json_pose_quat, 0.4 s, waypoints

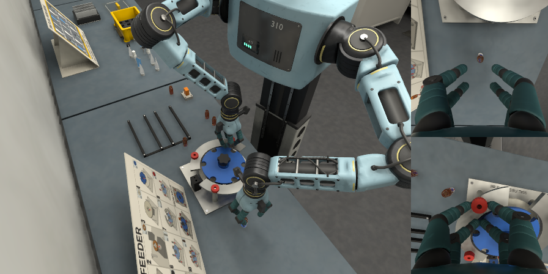R 214 -30 943, 0 0 -100, 13 99 0, 26, tips 18 -21 131, 19 22 131, -19 7 131, -19 -7 131. L 390 209 964, 0 0 -100, -95 31 0, 40, tips 19 28 131, 19 -29 131, -19 -28 131, -19 28 131. Base. Camera 742 396 1753, -46 -47 -76, -70 71 -2
{"right": {"position": [0.214, -0.030, 0.943], "rotation": [0.002, 0.064, 0.998, 0.000], "gripper": 0.026, "thumb": [0.018, -0.021, 0.131], "index": [0.019, 0.022, 0.131], "middle": [-0.019, 0.007, 0.131], "ring": [-0.019, -0.007, 0.131]}, "left": {"position": [0.390, 0.209, 0.964], "rotation": [0.000, 0.587, -0.809, 0.001], "gripper": 0.040, "thumb": [0.019, 0.028, 0.131], "index": [0.019, -0.029, 0.131], "middle": [-0.019, -0.028, 0.131], "ring": [-0.019, 0.028, 0.131]}, "base": [0.000, 0.000, 0.000]}

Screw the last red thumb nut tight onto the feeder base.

{"right": {"position": [0.212, -0.038, 0.943], "rotation": [0.001, 0.247, 0.969, -0.002], "gripper": 0.006, "thumb": [0.018, -0.004, 0.125], "index": [0.019, -0.004, 0.120], "middle": [-0.019, -0.014, 0.118], "ring": [-0.019, 0.014, 0.119]}, "left": {"rotation": [0.000, 0.584, -0.811, 0.001]}}
